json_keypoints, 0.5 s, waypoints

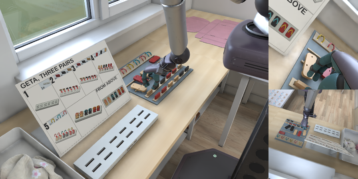R 442 69 61, 5 -1 -100, 99 -10 5, 19, tips 15 30 124, 24 64 126, 6 64 125, -9 40 66, -21 39 60. Base. Camera 58 839 703, 41 -67 -61, -85 -52 0
{"arm": {"points": [436.0, 69.8, 181.0, 422.4, 70.6, 60.2, 461.1, 66.7, 62.1], "thumb": [15.1, 30.0, 124.4], "index": [23.6, 64.3, 125.8], "middle": [6.4, 63.6, 125.4], "ring": [-9.4, 40.3, 65.7], "little": [-21.3, 39.0, 60.0]}, "base": [0.0, 0.0, 0.000]}

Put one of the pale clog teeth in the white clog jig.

{"arm": {"points": [436.1, 68.6, 154.7, 423.2, 70.8, 33.9, 461.2, 66.9, 35.8], "index": [23.6, 64.2, 125.8], "middle": [6.5, 63.0, 125.0], "ring": [-9.5, 40.3, 65.7], "little": [-21.1, 39.8, 59.6]}}
